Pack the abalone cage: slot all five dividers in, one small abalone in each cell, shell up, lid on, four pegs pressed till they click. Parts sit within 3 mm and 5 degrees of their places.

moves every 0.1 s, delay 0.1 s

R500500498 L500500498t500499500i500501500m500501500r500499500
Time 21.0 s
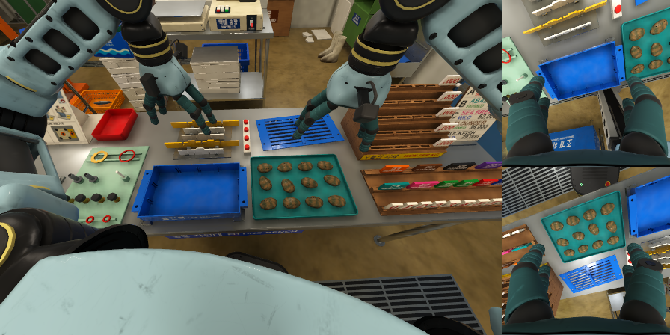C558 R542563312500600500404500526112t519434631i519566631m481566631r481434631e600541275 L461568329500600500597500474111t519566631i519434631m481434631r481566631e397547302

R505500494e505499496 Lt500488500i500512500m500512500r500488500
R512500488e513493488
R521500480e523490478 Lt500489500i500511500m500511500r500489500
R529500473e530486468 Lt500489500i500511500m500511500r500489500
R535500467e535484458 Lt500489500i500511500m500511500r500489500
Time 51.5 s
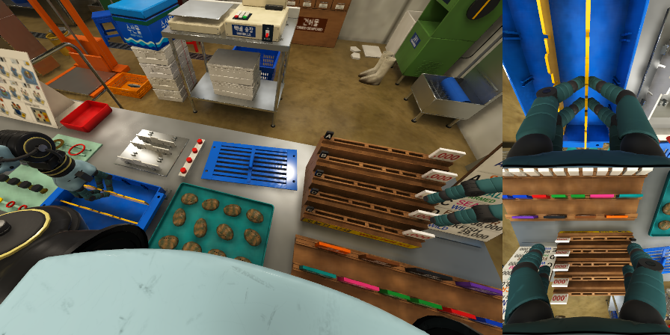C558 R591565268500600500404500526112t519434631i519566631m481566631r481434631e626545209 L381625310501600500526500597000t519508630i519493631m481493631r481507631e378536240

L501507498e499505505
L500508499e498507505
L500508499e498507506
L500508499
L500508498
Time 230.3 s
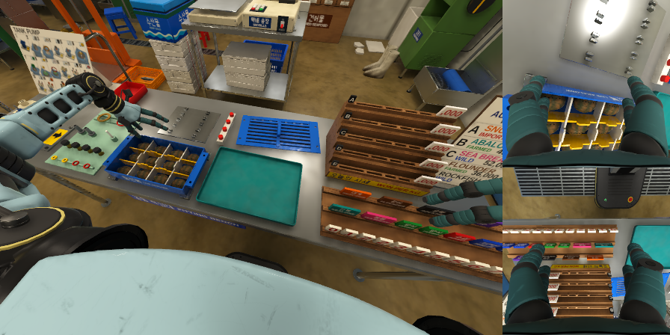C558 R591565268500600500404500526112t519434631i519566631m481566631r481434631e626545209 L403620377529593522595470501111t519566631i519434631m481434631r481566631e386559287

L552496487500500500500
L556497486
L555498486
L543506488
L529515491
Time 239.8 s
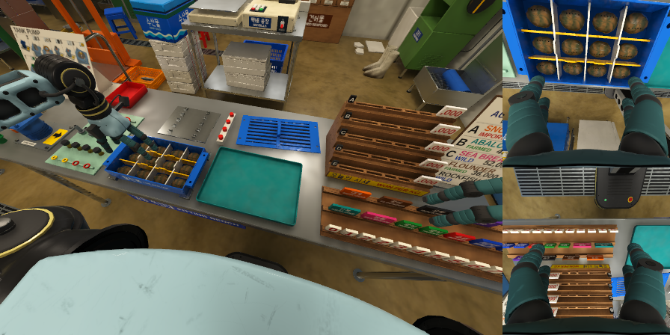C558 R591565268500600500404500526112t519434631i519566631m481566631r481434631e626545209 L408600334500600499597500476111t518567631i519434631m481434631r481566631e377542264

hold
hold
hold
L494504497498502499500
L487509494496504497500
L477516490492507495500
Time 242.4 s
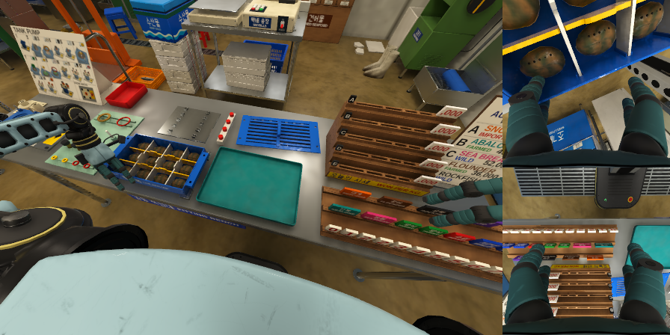C558 R591565268500600500404500526112t519434631i519566631m481566631r481434631e626545209 L384629324514593466581470450111t518567631i519434631m481434631r481566631e378548271

hold
L501500500
L503500501
hold
hold
hold
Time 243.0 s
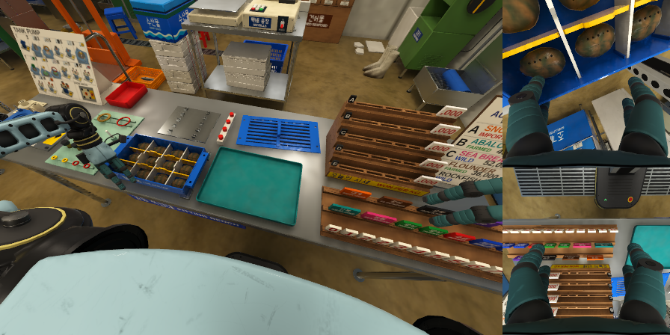C558 R591565268500600500404500526112t519434631i519566631m481566631r481434631e626545209 L385629325514593466581470450111t518567631i519434631m481434631r481566631e378548272

hold
L500494498
L499487498
L499477498
L501472499
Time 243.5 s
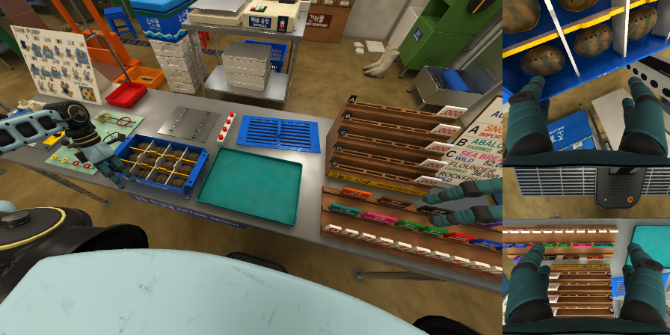C558 R591565268500600500404500526112t519434631i519566631m481566631r481434631e626545209 L385626325514593466581470450111t518567631i519434631m481434631r481566631e378547270

L510478506504498503500
L521487515508496505500
L534494525512493508500
L543497532515492510500
L549498536518491511500
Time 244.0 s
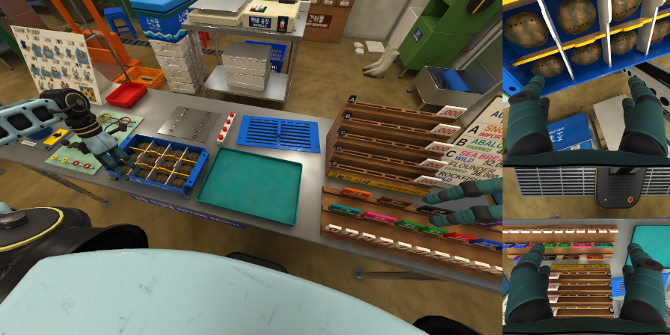C558 R591565268500600500404500526112t519434631i519566631m481566631r481434631e626545209 L394620332508597478586482453111t518567631i519434631m481434631r481566631e378546270

L552498537519490511500
L553498538520490511500
L554498538520490511500
L554498539520490511500
L553498539520490512500
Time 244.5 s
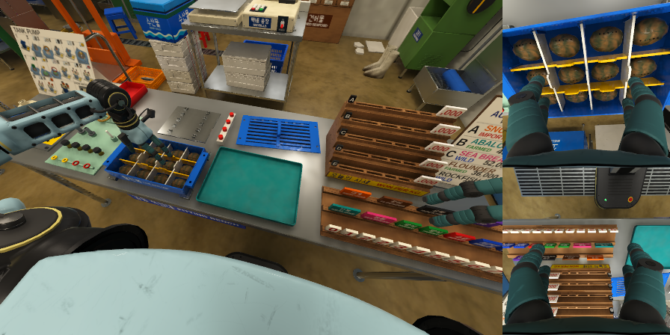C558 R591565268500600500404500526112t519434631i519566631m481566631r481434631e626545209 L415619348492600504593509464111t518567631i519434631m481434631r481566631e381552280

L552498538520491512500e525525543
L548500535518492511500
L538506527515493509500
L527515519511495506500
L515522510
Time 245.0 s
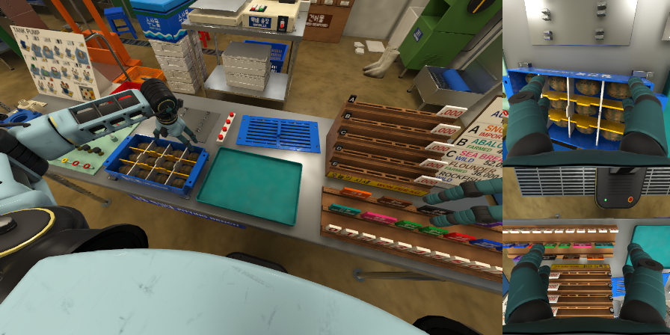C558 R591565268500600500404500526112t519434631i519566631m481566631r481434631e626545209 L433620362477594525594529479111t518567631i519434631m481434631r481566631e391561294

L507525504
L502522500
L500517498
hold
L499505498
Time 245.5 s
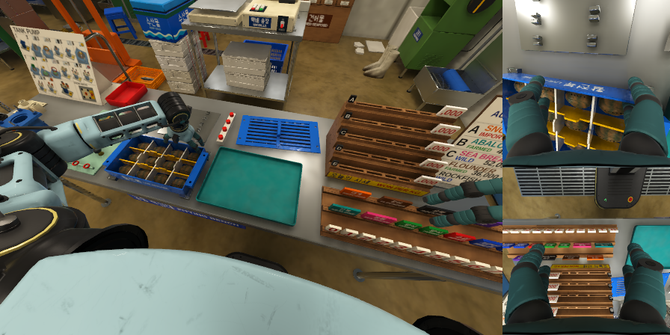C558 R591565268500600500404500526112t519434631i519566631m481566631r481434631e626545209 L435628363475593527593530481111t518567631i519434631m481434631r481566631e393564295

hold
L500501496
L500500495
L500500495
L500500496
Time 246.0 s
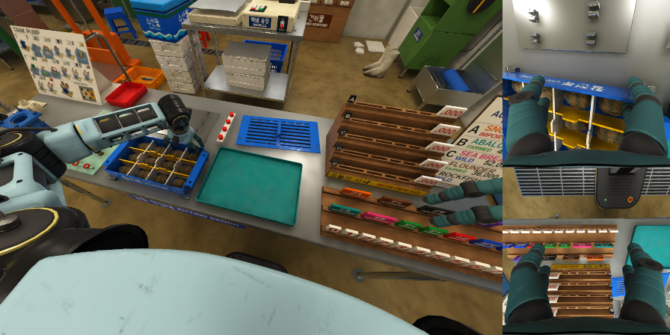C558 R591565268500600500404500526112t519434631i519566631m481566631r481434631e626545209 L434629362476593527593530481111t518567631i519434631m481434631r481566631e392564295

hold
hold
hold
hold
L499500497
L499500496
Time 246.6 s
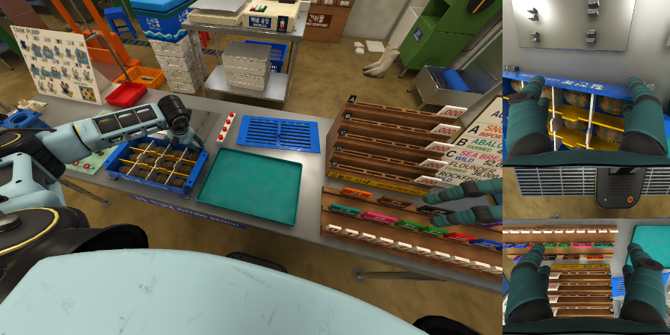C558 R591565268500600500404500526112t519434631i519566631m481566631r481434631e626545209 L435629362476593527593530481111t518567631i519434631m481434631r481566631e392564295

hold
L500500497
hold
hold
hold
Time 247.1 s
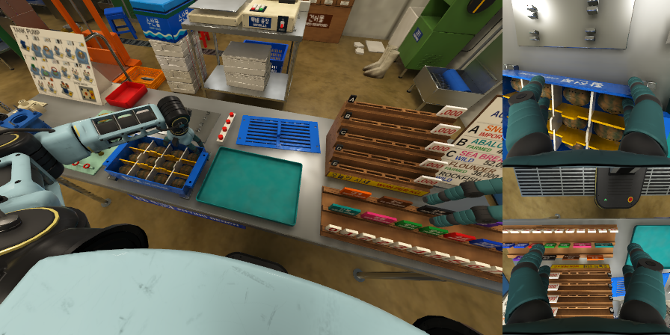C558 R591565268500600500404500526112t519434631i519566631m481566631r481434631e626545209 L435629361476593527593530481111t518567631i519434631m481434631r481566631e392564294

hold
L499494500
L499486500
L500477500
L498472498
L490471490497500498500
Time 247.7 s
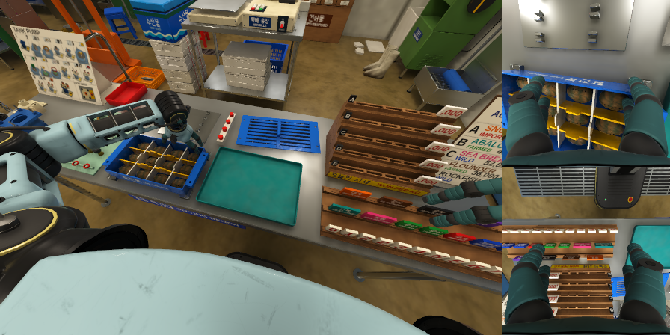C558 R591565268500600500404500526112t519434631i519566631m481566631r481434631e626545209 L434623361476593527593530481111t518567631i519434631m481434631r481566631e391562294

L480472479494500495500
L469472468491501492500
L462471461489501490500
L459469458487501489500
L458468457487501489500
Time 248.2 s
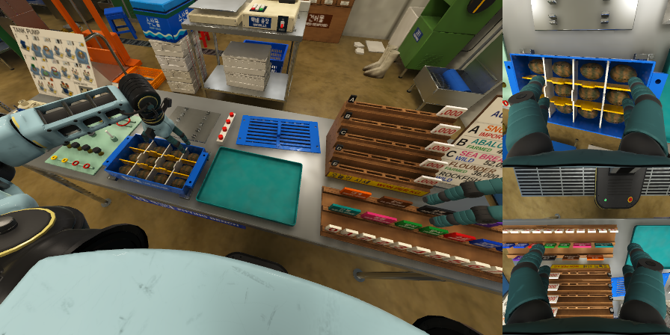C558 R591565268500600500404500526112t519434631i519566631m481566631r481434631e626545209 L423611350486598516596518477111t518567631i519434631m481434631r481566631e382552281

L461470460487501489500
L465473464489501490500
L472479471491501492500
L479485479493501494500
L488491487
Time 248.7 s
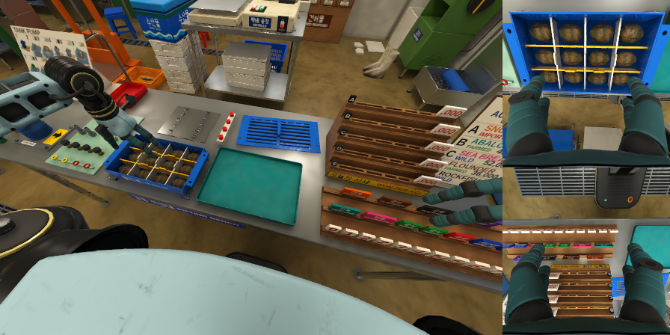C558 R591565268500600500404500526112t519434631i519566631m481566631r481434631e626545209 L411601337498600503596503474111t518567631i519434631m481434631r481566631e377544267

L494496493
hold
hold
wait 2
B500499500
B503493500
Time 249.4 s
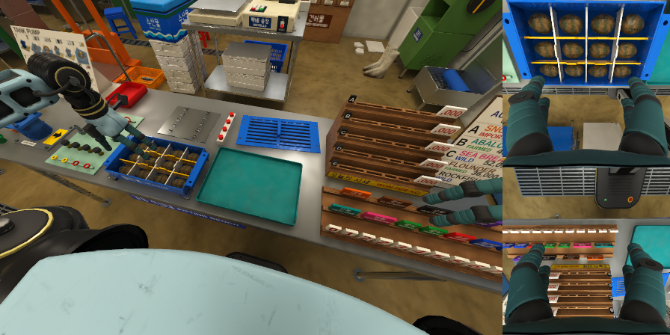C558 R591565268500600500404500526112t519434631i519566631m481566631r481434631e626545209 L408600335500600500596500473111t518567631i519434631m481434631r481566631e377542263

B509482500
B515470500
B520459500
B524451499
B526447499
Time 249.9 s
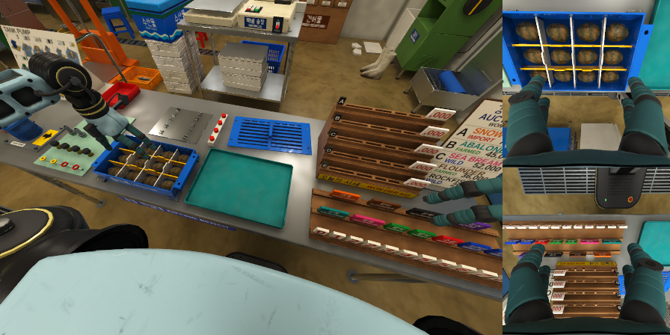C558 R591565268500600500404500526112t519434631i519566631m481566631r481434631e627545209 L409600335500600500596500473111t518567631i519434631m481434631r481566631e378542264

B526447500
B525450500
B522456500
B517465500
B511476500
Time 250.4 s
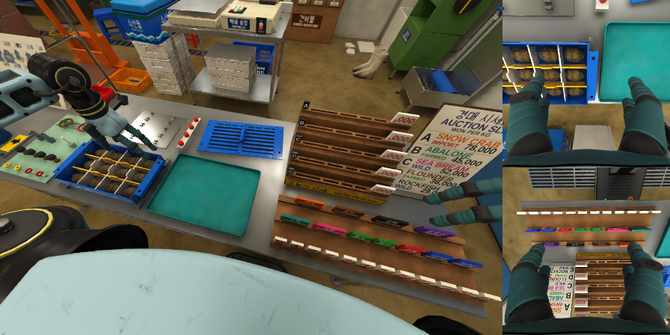C558 R590565268500600500404500526112t519434631i519566631m481566631r481434631e626545209 L408600334499600500596501473111t518567631i519434631m481434631r481566631e378542263

B505489500
hold
hold
hold
hold
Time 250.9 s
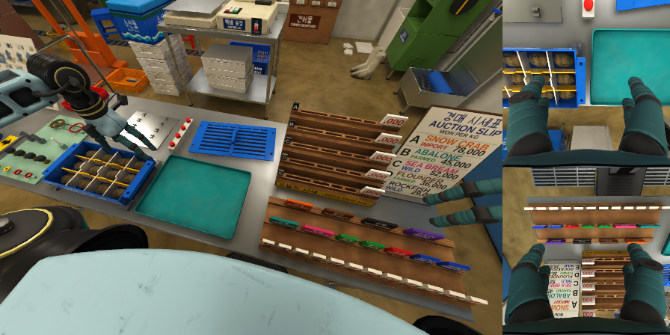C558 R591565268500600500404500526112t519434631i519566631m481566631r481434631e626545209 L409600334500600500596500473111t518567631i519434631m481434631r481566631e378542263

hold
hold
hold
hold
hold
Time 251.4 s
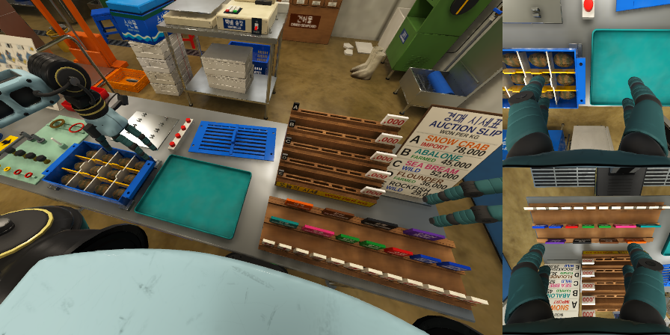C558 R591565268500600500404500526112t519434631i519566631m481566631r481434631e626545209 L408600335500600500596500473111t518567631i519434631m481434631r481566631e377542263

L507501503t501496500i500504500m500504500r500497500
L515503508500499500500t501487500i500512500m500512500r500488500
L526506515i500512500
L535509520500498500500t500489500i500511500m500511500r500489500
L545511526t500488500i500511500m500511500r500490500
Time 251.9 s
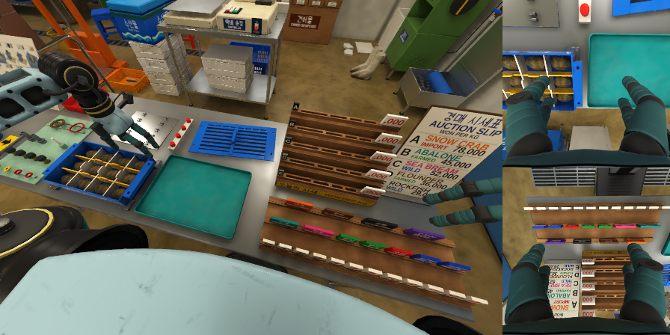C558 R591565268500600500404500526112t519434631i519566631m481566631r481434631e626545209 L412601337500600500597500474096t519556631i519443631m481443632r481557632e378544268

L552512530500498500500t500488500i500511500m500511500r500490500
L556512532501498500500t500488500i500511500m500511500r500490500
L558512533501497500500t500488500i500511500m500510500r500490500
L558513533501497500500t500488500i500511500m500511500r500490500
L559513533t500488500i500511500m500511500r500490500
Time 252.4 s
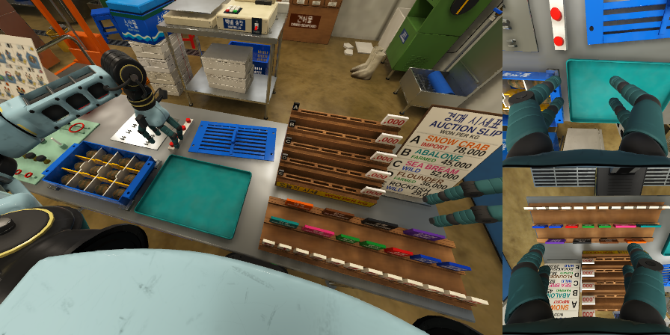C558 R591565268500600500404500526112t519434631i519566631m481566631r481434631e626545209 L435606351500600499597500478060t519536631i519460631m481459632r481542632e389558292

L559513534501498500500t500488500i500512500m500511500r500489500
L558513534501497500500t500495500i500512500m500512500r500488500
L558512534t500494500i500511500m500512500r500487500
L558512533502497500500i500506499m500506499r500494499
L558512533i500504499m500505499r500494499
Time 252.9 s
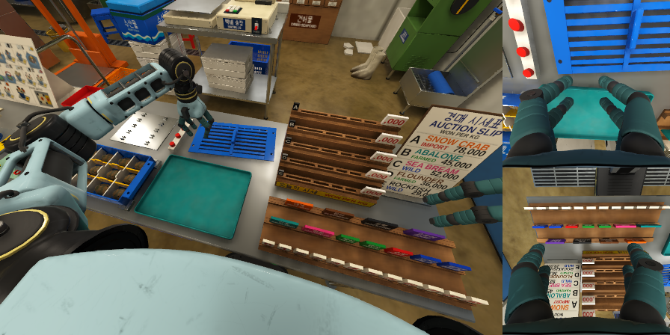C558 R591565268500600500404500526112t519434631i519566631m481566631r481434631e626545209 L457611364500600499598500481033t519524631i519475632m481474632r481527632e406565307

L556513533502498500500t500494498i500509497m500509497r500491497
L550514529501498500500t500499500i500501500m500502500r500497500
L542516524t500501500
L528518516502499500500
L515518509
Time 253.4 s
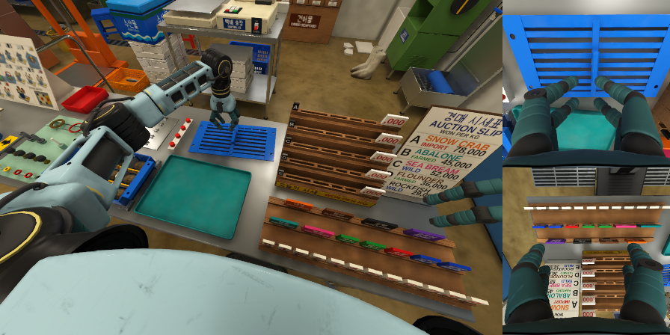C558 R590565268500600500404500526112t519434631i519566631m481566631r481434631e625545209 L480618377499600498599500484024t519520631i519480631m481480631r481520631e433566318

L505513503
hold
L500502499501500499500
L499501499
L499500499
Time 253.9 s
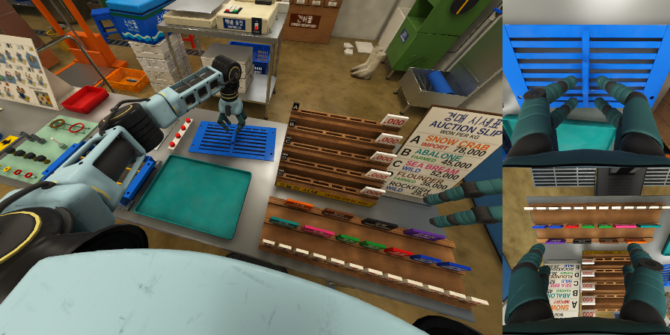C558 R591565268500600500404500526112t519434631i519566631m481566631r481434631e625545209 L483622379500600500599500485026t519521631i519479631m481480631r481521631e435567318

hold
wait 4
L498500498
hold
hold
hold
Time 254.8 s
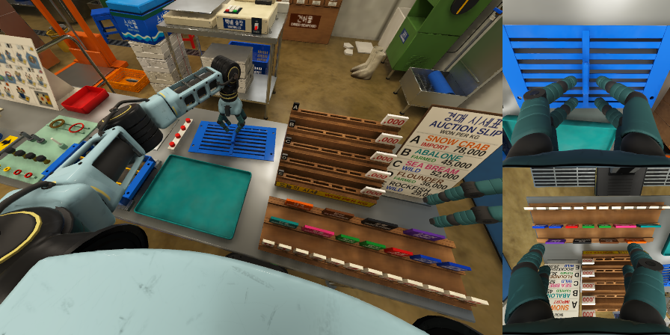C558 R590565268500600500404500526112t519434631i519566631m481566631r481434631e625545209 L483622379500600500599500484026t519521631i519479631m481480631r481521631e435567318

L499506498
L498512498
L498519497500499500500
L497523497
L498524497
L498524498
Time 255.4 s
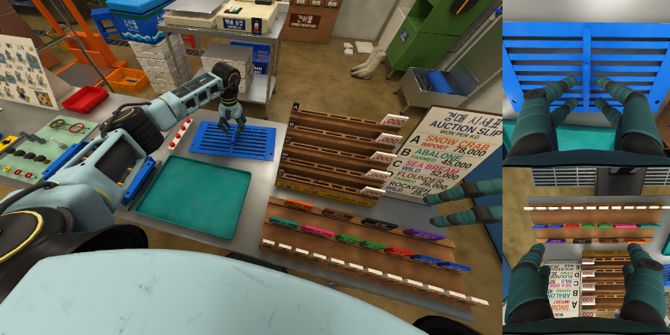C558 R590565268500600500404500526112t519434631i519566631m481566631r481434631e625545209 L483628379500600500599500485026t519521631i519479631m481480631r481521631e435570317

L499521498
L499517498
L499511498
hold
hold
